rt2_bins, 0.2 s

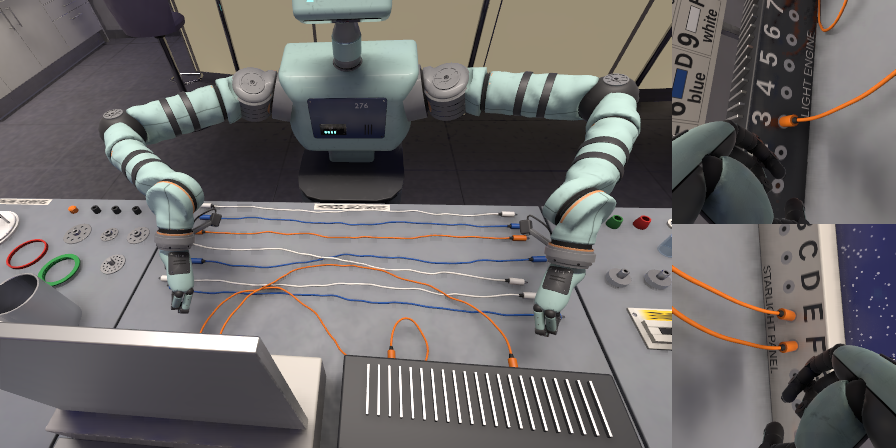R 580 -302 75, 16 -44 -88, 89 45 -7, 11, tips 14 22 90, 15 56 91, 6 36 62. L 590 372 77, 22 33 -92, -82 57 1, 12, tips 14 -22 91, 14 -56 91, 5 -37 62. Base. Camera 857 60 634, -65 -10 -75, -8 99 -6

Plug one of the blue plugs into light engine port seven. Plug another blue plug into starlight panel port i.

0 119 119 125 130 126 103 218 128 128 128 128 128 128 128 128 128 121 134 124 130 128 150 217 128 128 128 128 128 128 128 128 128 128 128 128
